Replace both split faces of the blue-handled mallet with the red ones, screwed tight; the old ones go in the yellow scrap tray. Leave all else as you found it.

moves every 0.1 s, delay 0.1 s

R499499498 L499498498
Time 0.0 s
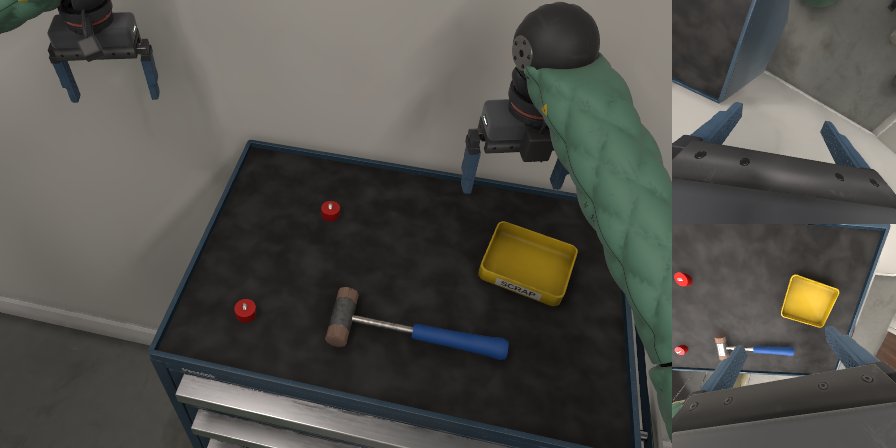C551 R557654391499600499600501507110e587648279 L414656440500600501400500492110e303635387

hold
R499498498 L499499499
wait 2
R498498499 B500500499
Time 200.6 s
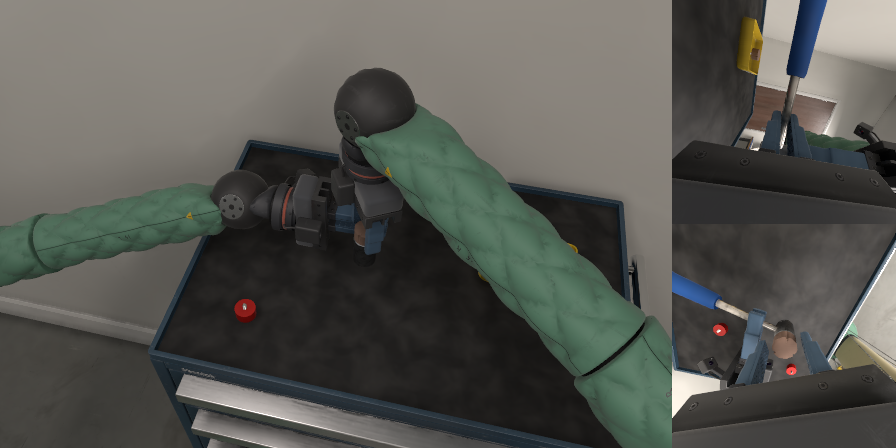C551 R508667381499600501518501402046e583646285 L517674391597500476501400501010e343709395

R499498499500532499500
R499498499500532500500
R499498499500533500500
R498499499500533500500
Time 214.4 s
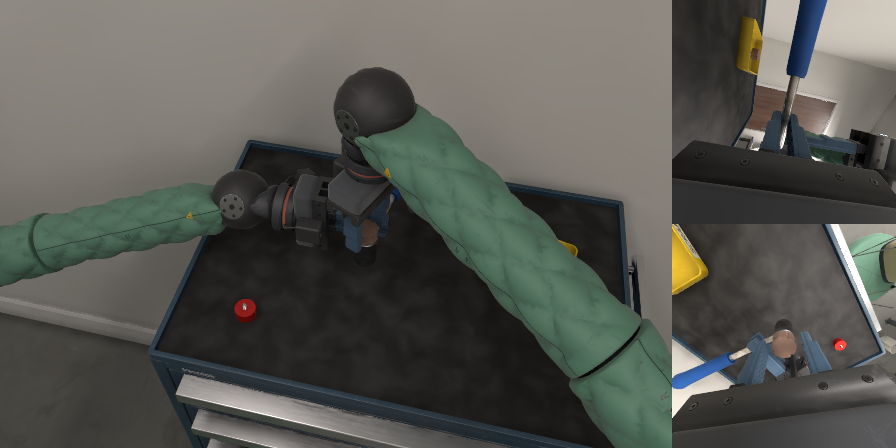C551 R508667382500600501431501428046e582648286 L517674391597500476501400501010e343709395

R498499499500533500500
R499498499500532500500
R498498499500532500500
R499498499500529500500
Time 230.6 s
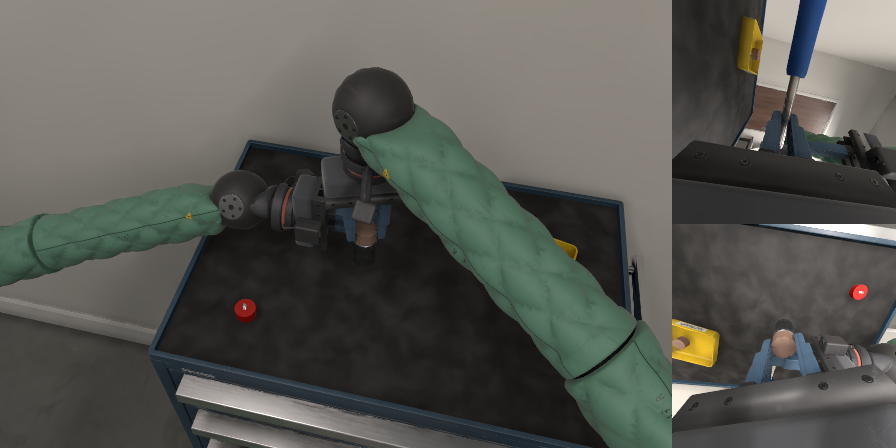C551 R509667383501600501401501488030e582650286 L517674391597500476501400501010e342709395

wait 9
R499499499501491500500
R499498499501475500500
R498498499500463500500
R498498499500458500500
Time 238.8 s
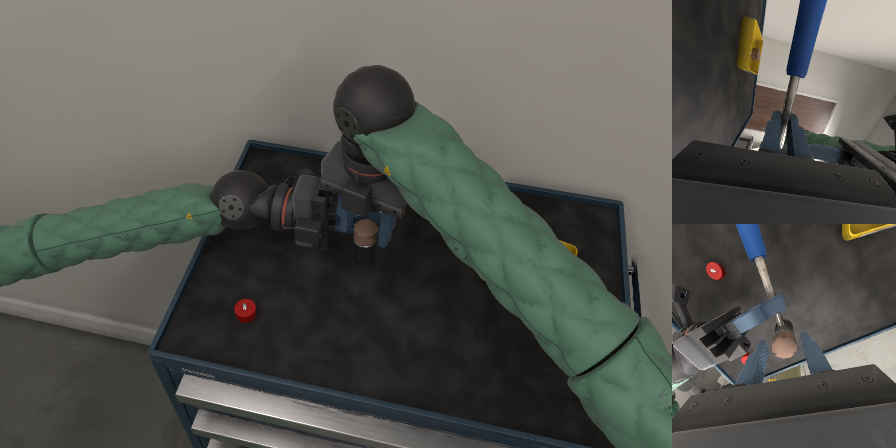C551 R508666380498600499583501444046e582649286 L517674391597500476501400501010e343709395

R499498499500532500500
R498498499500532500500
R498498499500532500500
R498499499500533500500
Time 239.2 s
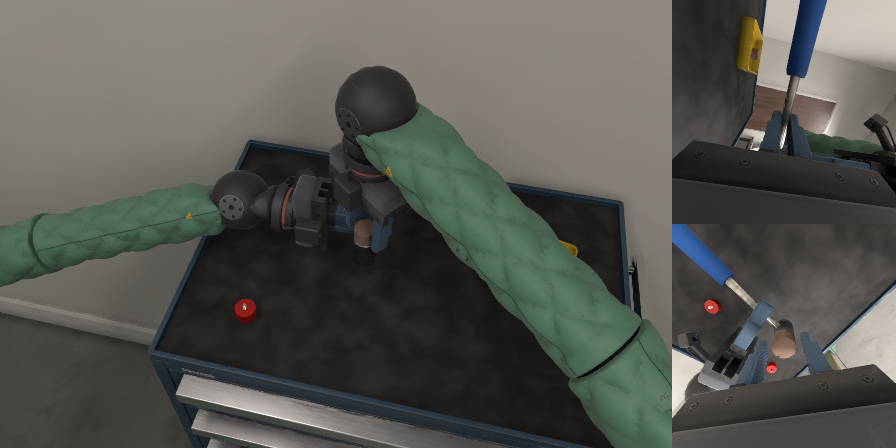C551 R508666381498600500550501413046e582649286 L517674391597500476501400501010e343709395

R498499499500533500500
R498498500500533500500
R498498500500532499500
R499498499500532499500
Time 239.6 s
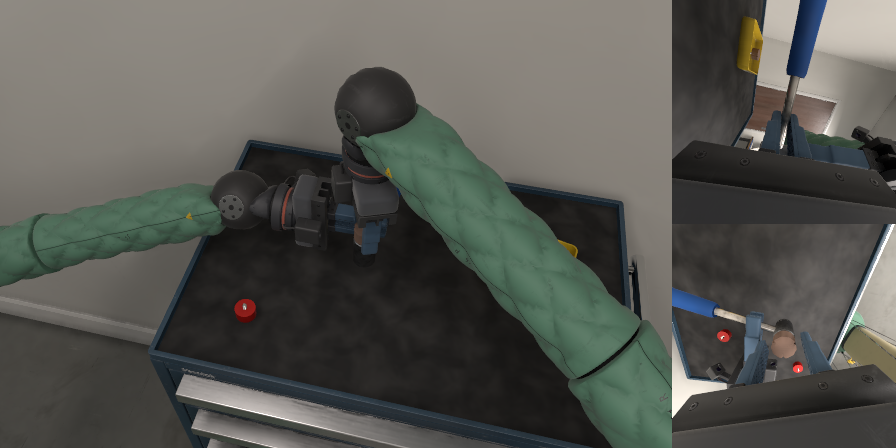C551 R508666381498600501505501400046e582649286 L517674391597500476501400501010e343709395

R499498499500532500500
R499498499501533500500
R498498499500533500500
R498498499500532500500
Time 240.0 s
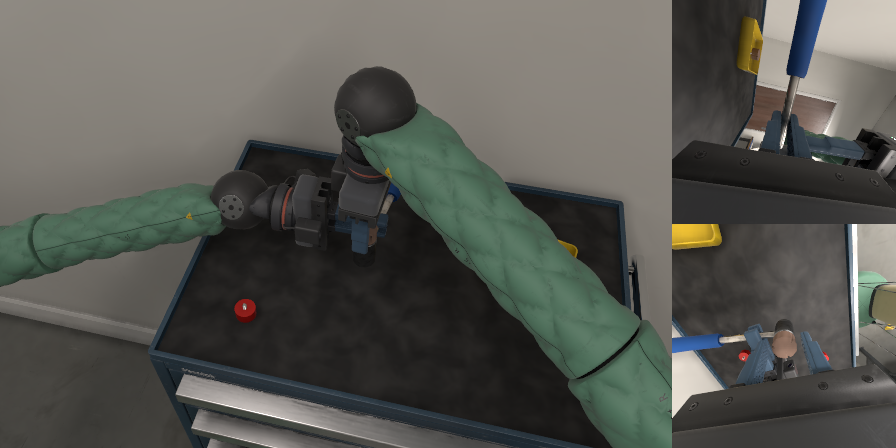C551 R508666382499600502459501409046e582649286 L517674391597500476501400501010e343709395

R498498499500532500500
R498499499500532500500
R499499499500532500500
R499498500500533499500
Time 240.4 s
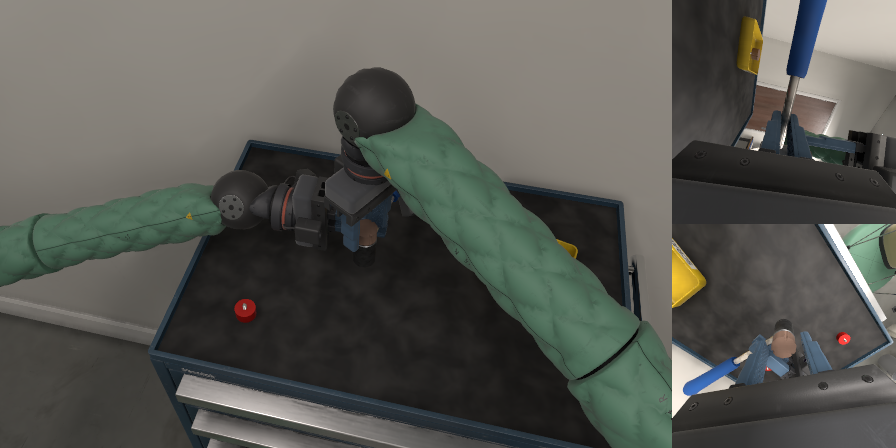C551 R508667382500600502423501436046e582650286 L517674391597500476501400501010e343709395

R499498500500533499500
R498498499500533500500
R498498499500530500500
R498498499500518500500
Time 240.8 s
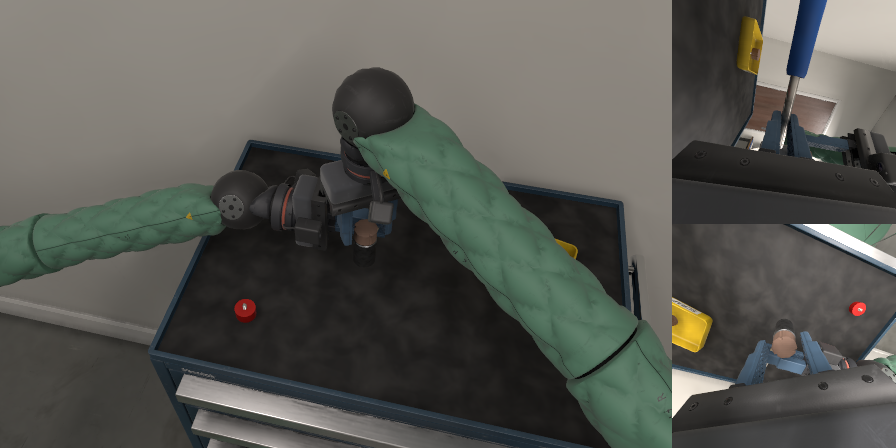C551 R509667382501600501402501478046e582650286 L517674391597500476501400501010e343709395

hold
hold
hold
hold
hold
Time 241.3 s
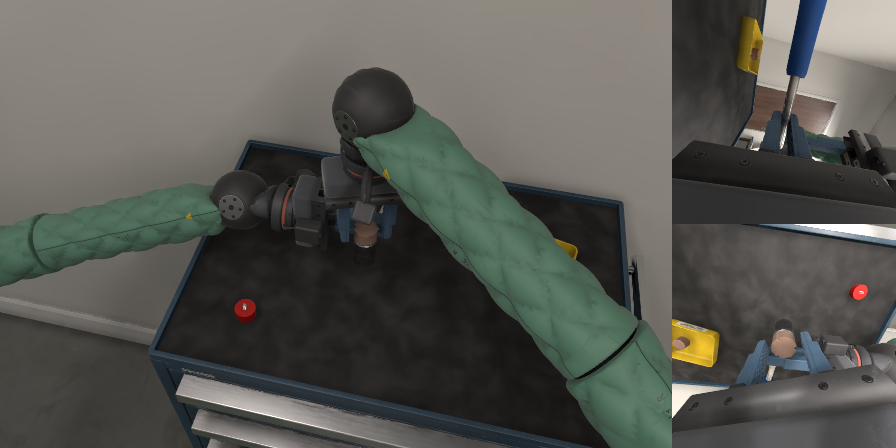C551 R509667383501600501401501488046e582650286 L517674391597500476501400501010e343709395

hold
R499498500500500500496
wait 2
R498498499
hold
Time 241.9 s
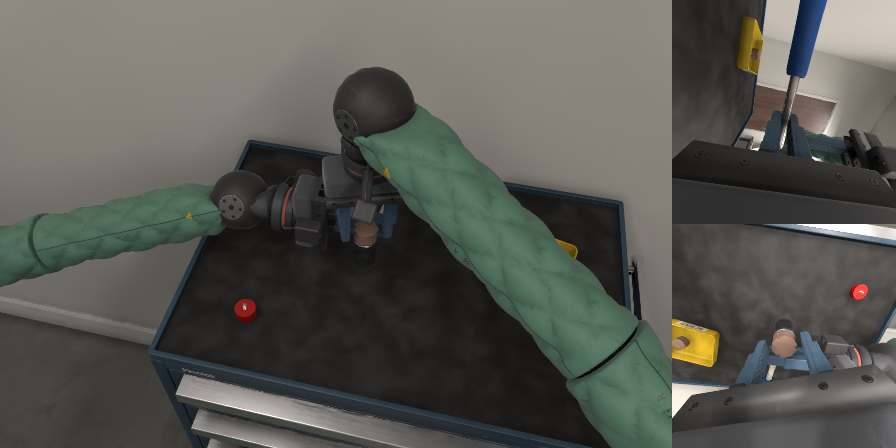C551 R509667383501600501401501488043e582650286 L517674391597500476501400501010e343709395

R498498499500500499496
hold
R498498499500500500496
hold
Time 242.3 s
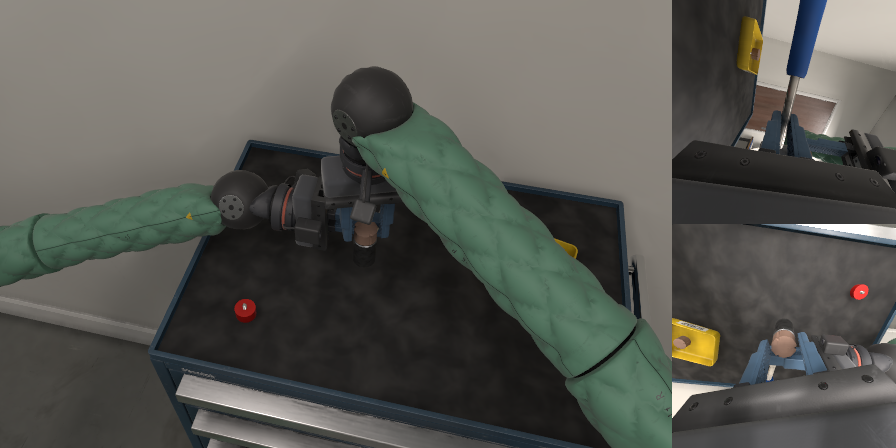C551 R509666383501600501401501488035e582650286 L517674391597500476501400501010e343709395

R499499499500500500496
hold
R498498499500500500496
R498498499
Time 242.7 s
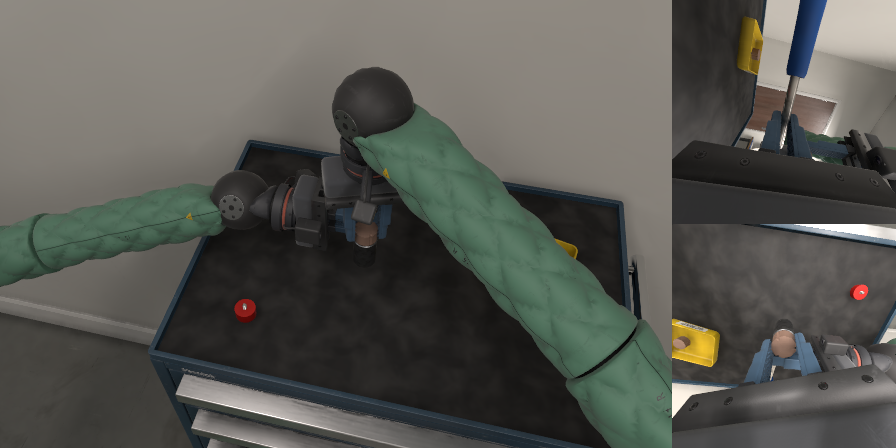C551 R509666383501600501401501488030e582650286 L517674391597501476501400500010e343709395

R498498499501500500496
hold
R499498499500500500505
hold
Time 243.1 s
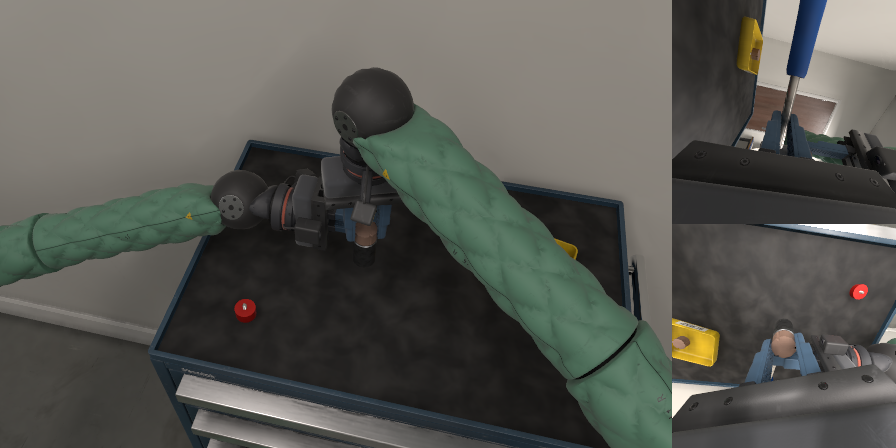C551 R509666383501600501401501488030e582650286 L517674391597501477501400500010e343709395

hold
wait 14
R498498499500497500500
R498498499500482500500
R498498500500467500500
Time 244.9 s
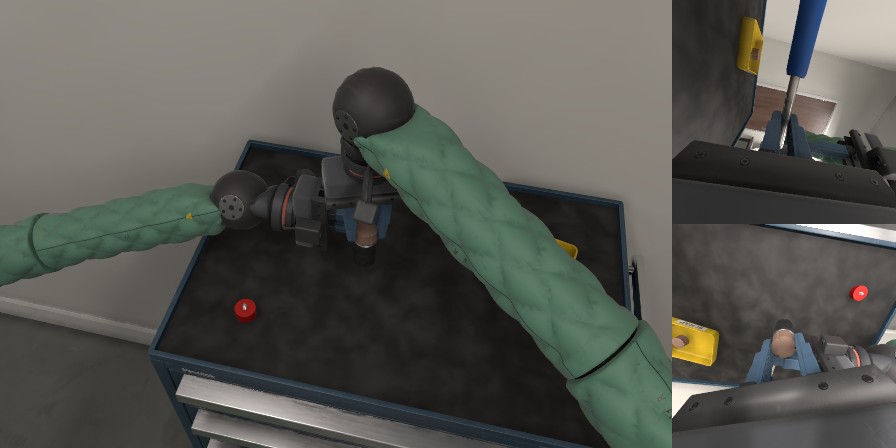C551 R509666383501600501402501478030e582650286 L517674391597501477501400501010e343709395

R498498500500459500500
R498498499500458500500
R498498499501459500500
R499498499501458500500
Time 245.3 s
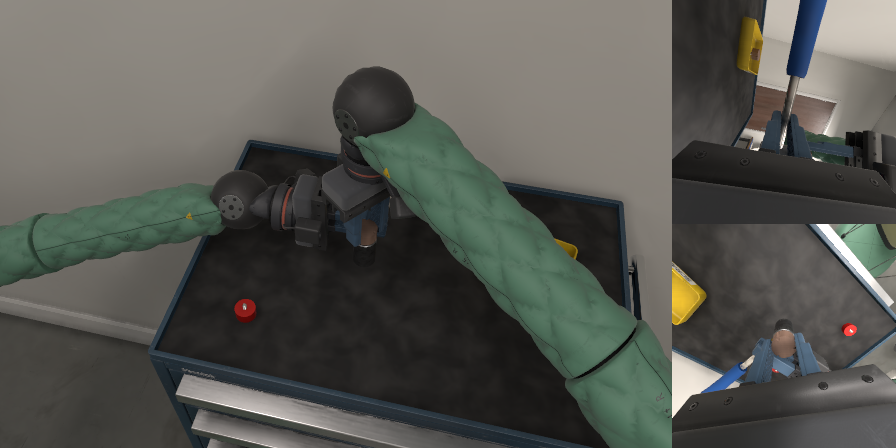C551 R508666382500600502431501428030e582651286 L517674391597500477501400501010e343709395

R499498499500458500500
R498498499500458500500
R498498499500457500500
R498498499500458500500
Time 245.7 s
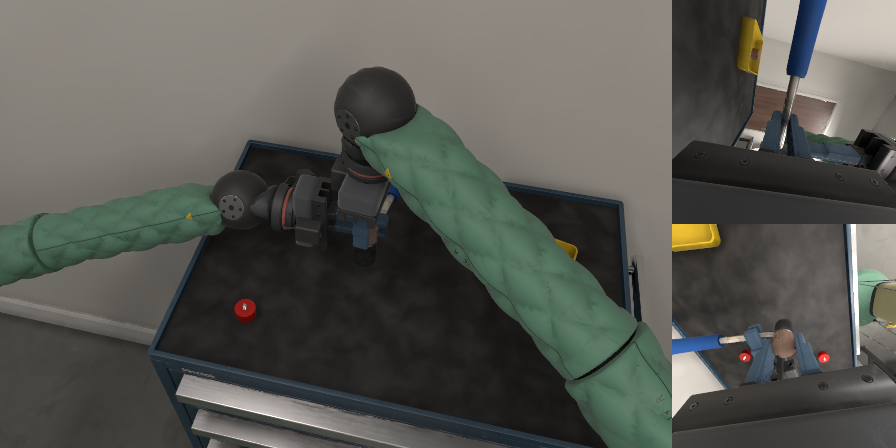C551 R508666381499600501483501401030e582651286 L517674391597500477501400501010e343709395

R498498499500458500500
R498498499501458500500
R499498499501458500500
R499498499500457500500
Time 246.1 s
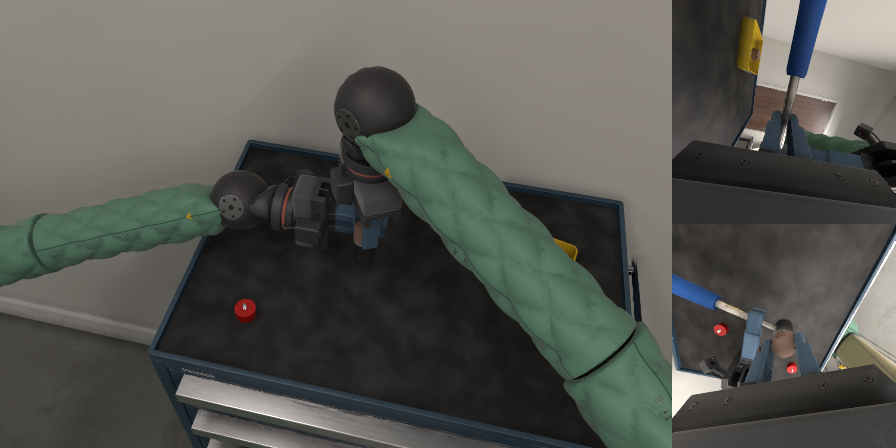C551 R508666381498600501542502409030e582652286 L517674391597501477501400500010e343709395

R499498499500458500500
R498498500500458500500
R498498499500457500500
R498498499501458500500
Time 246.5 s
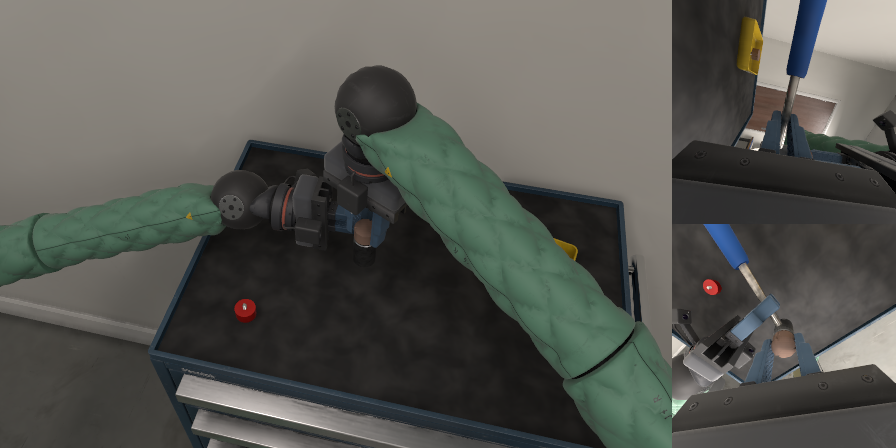C551 R508666380498600499586502449030e581652287 L517674391597500476501400501010e342709395

R499498499501458500500
R499498499500459500500
R499498499500462500500
R498499500500476500500
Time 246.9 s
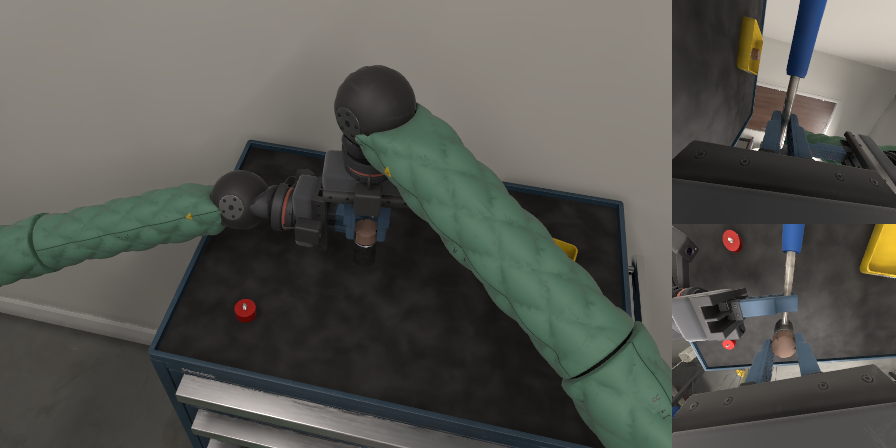C551 R509666380498600498600502504030e581652287 L517674391597501477501400501010e343709395

hold
R498498499
hold
hold
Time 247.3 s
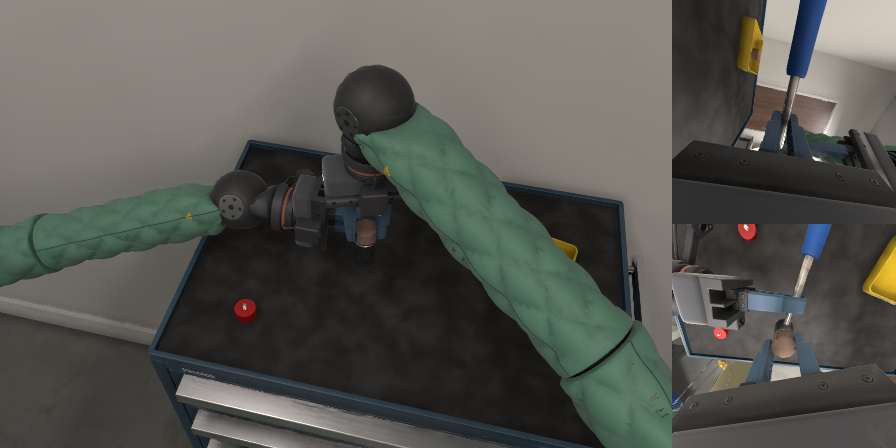C551 R509666380498600498599502512030e581652287 L517674391597500476501400501010e343709395

hold
Re500496501
R499497500
Re500493502
hold
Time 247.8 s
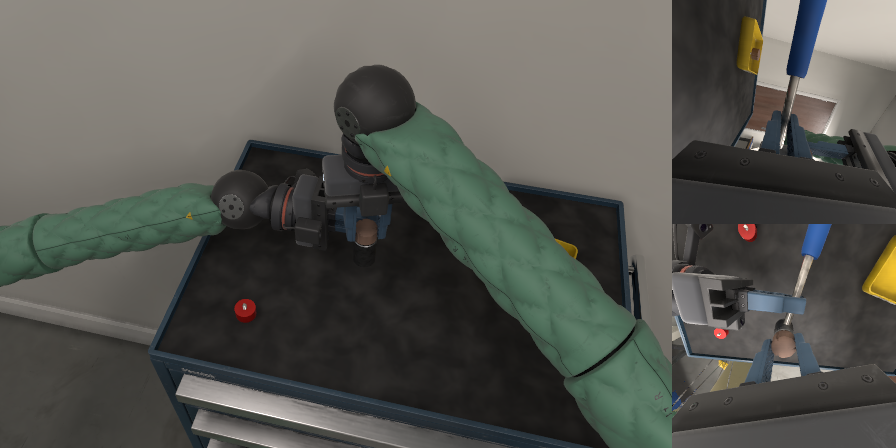C551 R509666380498600498599502512030e582650286 L517674391597501476501400501010e343709395

R499496499e500493501
R499498499e498504503
R498499499
hold
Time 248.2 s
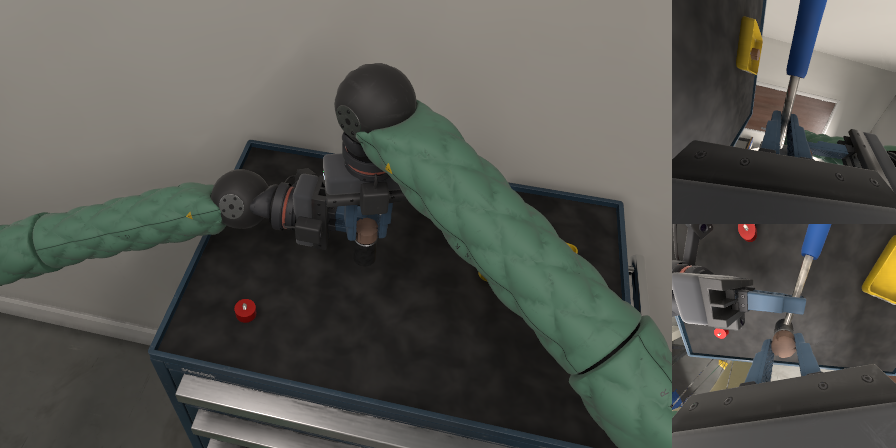C551 R509666380498600498599502512030e582650286 L517674391597501477501400501010e343709395

hold
hold
hold
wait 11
R499499499500500500516
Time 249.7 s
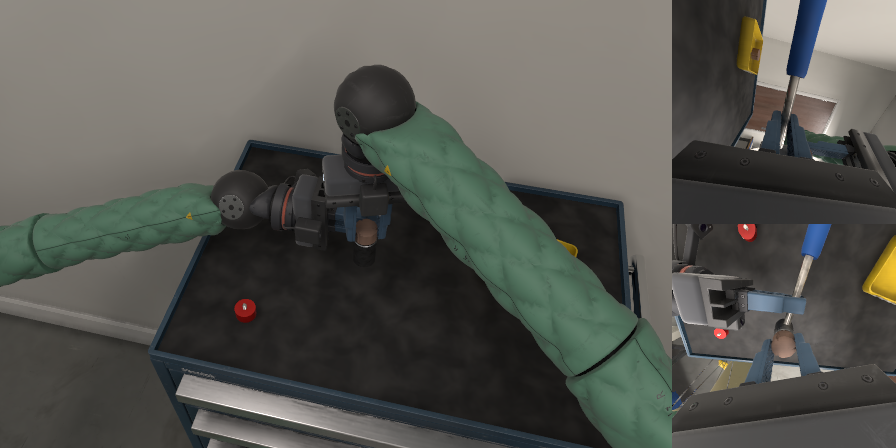C551 R509666380498600498599502512030e582650286 L517674391597501476501400501010e343709395

hold
hold
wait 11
R498498500500500500496
hold
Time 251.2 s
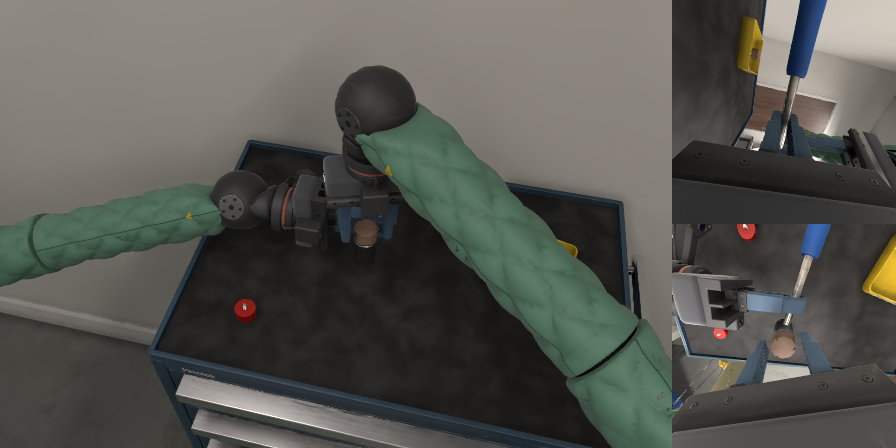C551 R509666380498600498599502512046e582650286 L517674391597500476501400501010e343709395

hold
hold
hold
hold
R499498499500500499496
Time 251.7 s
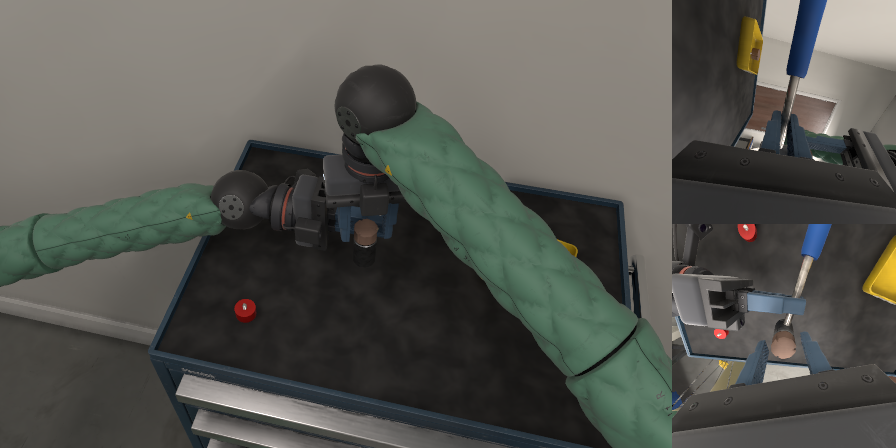C551 R509666380498600498599502512042e582650286 L517674391597500476501400501010e343709395

hold
R498498499500500500496
hold
R498498499500500500496
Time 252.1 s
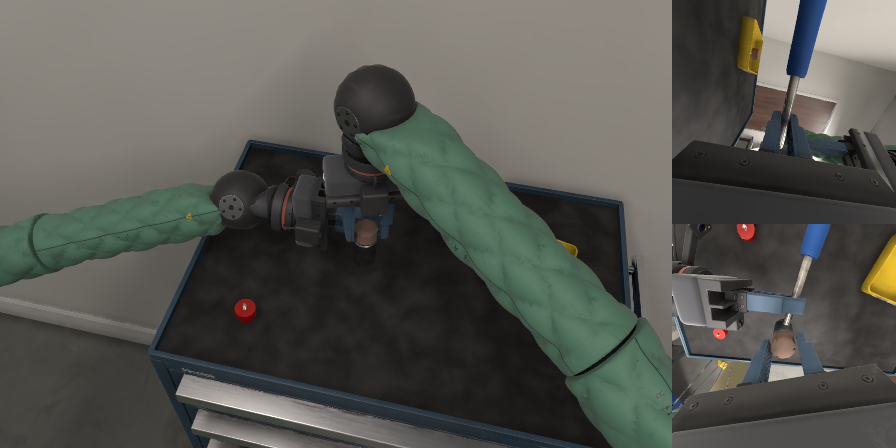C551 R509666380498600498599502512035e582650286 L517674391597500476501400501010e343709395

hold
R499498499500500500496
hold
R499498499500500500496
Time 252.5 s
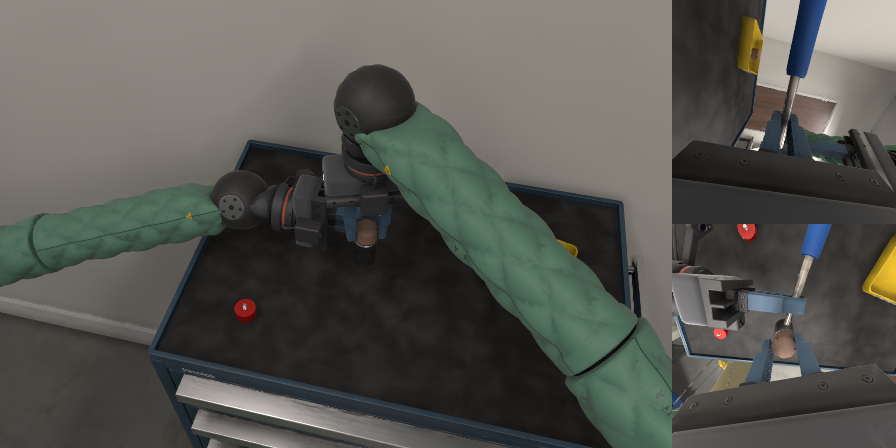C551 R509666380498600498599502512030e582650286 L517674391597501477501400501010e343709395

hold
R498498499500500500505
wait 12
R498498499500500500516
hold
hold
hold
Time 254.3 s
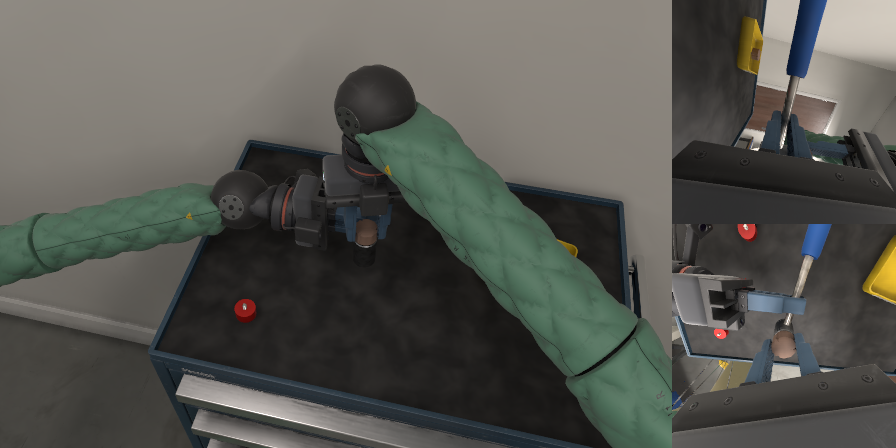C551 R509666380498600498599502512046e582650286 L517674391597501476501400501010e343709395

hold
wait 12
R499499499500506500500
R499499499500518499500
R499498499500528499500
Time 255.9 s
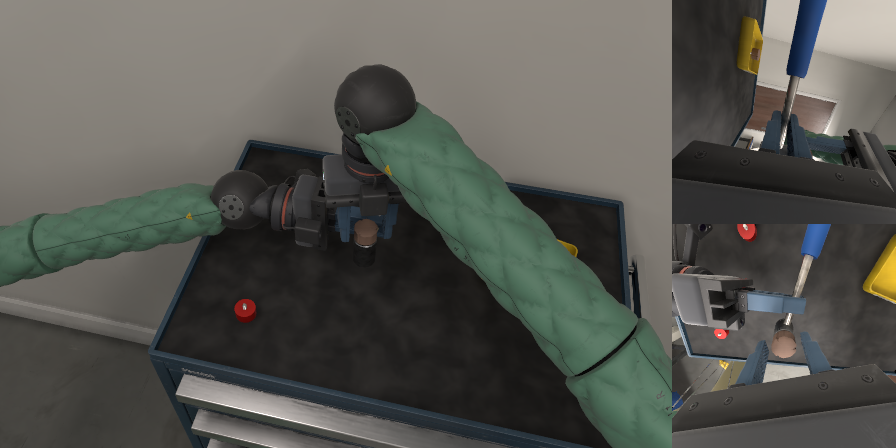C551 R509667380498600498600502506046e582650286 L517674391597500476501400501010e343709395

R498498500500532499500
R498498500500533500500
R498498499500532500500
R499498499500533500500
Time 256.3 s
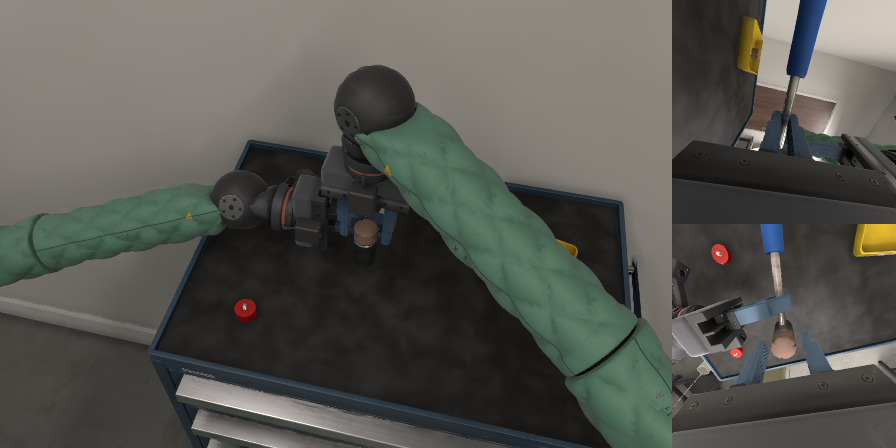C551 R508666380498600498592501462046e582650286 L517674391597500476501400501010e343709395

R498498499500532499500
R498498500500533499500
R498498500500533499500
R499498499500533500500
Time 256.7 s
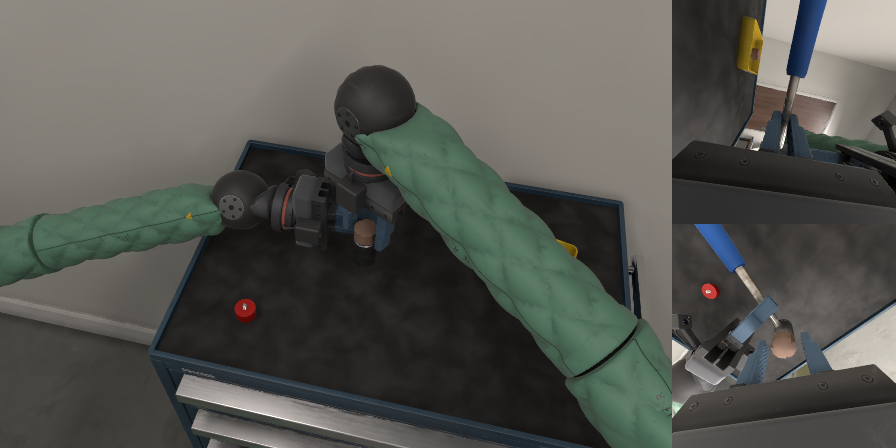C551 R508666380498600499566501425046e582650287 L517674391597500476501400501010e343709395

R499498499500533500500
R498498499500533499500
R498499499500532499500
R498499499500532500500
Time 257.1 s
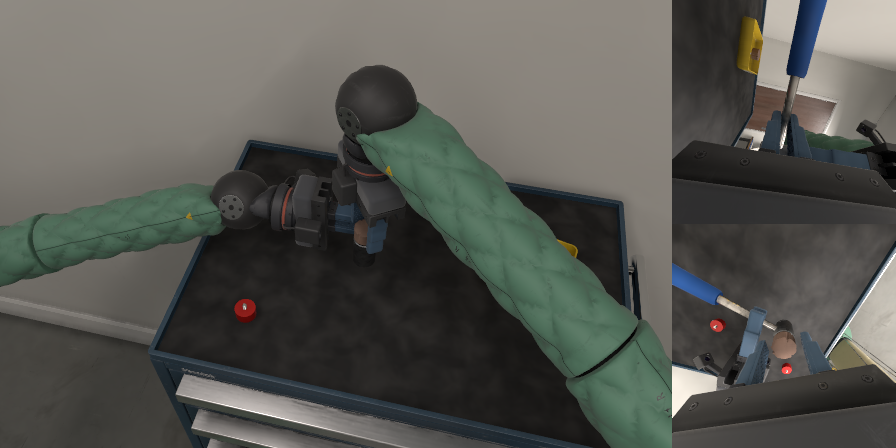C551 R508666381499600500525500403046e582650286 L517674391597500476501400501010e343709395

R498498499500533500500
R498498499500533499500
R498498499499532499500
R498498499500532500500
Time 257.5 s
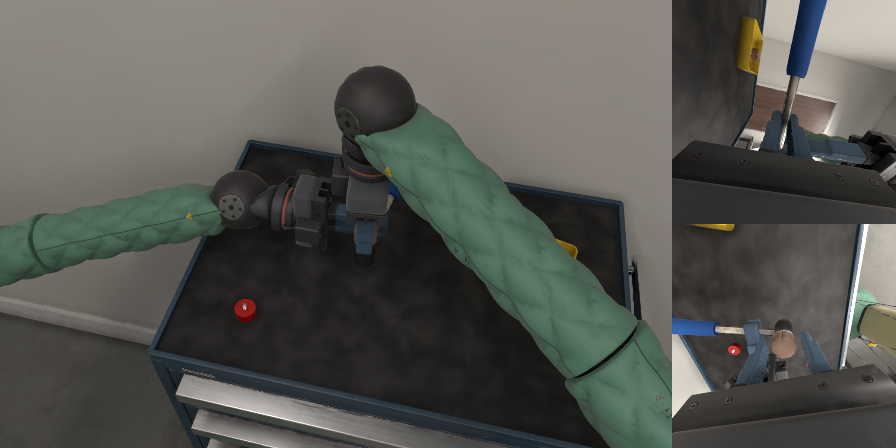C551 R508667381499600500478500402046e582651287 L517674391597500476501400501010e343709395

R498498499500533500500
R499498499500533499500
R499498499500533499500
R499498499500532499500
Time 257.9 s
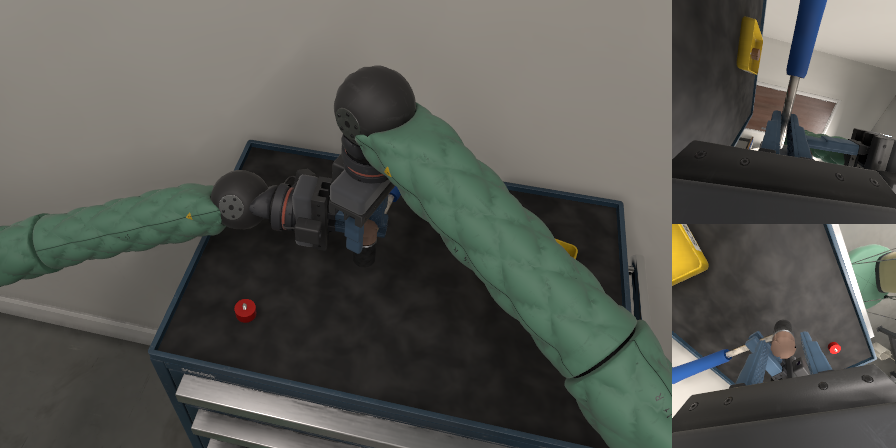C551 R508666382500600500437500423046e582651286 L517674391597500476501400501010e343709395

R498499499500532500500
R498498500500532500500
R499498500500533499500
R499498499499533499500
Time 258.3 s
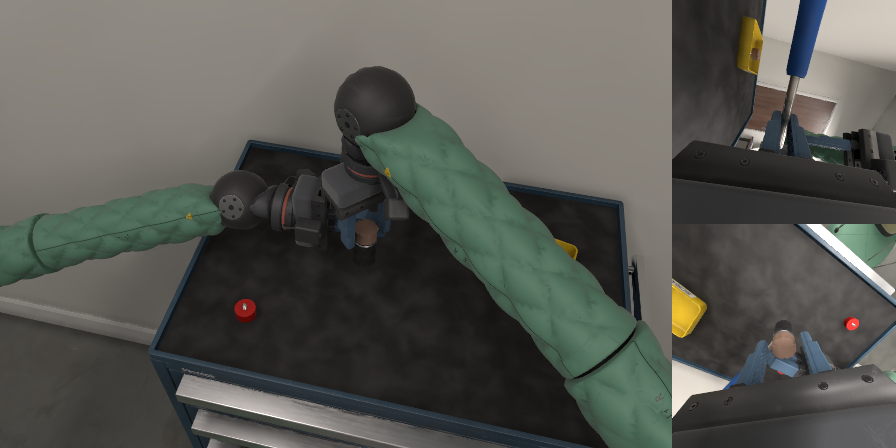C551 R509666382500600500409500459046e582651286 L517674391597500476501400501010e343709395

R498499499499526499500
R498498499500514500500
hold
R499498499
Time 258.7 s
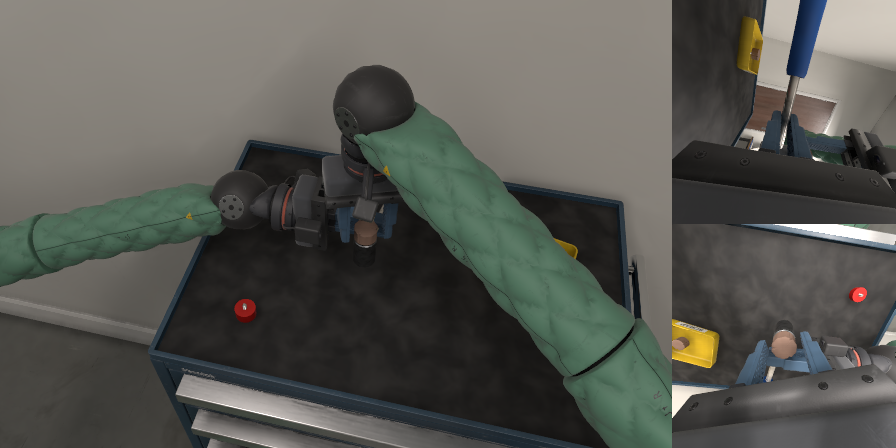C551 R509666382500600499401500488046e582651287 L517674391597500476501400501010e343709395

hold
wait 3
R498498499500500500496
hold
R498498499500500500496
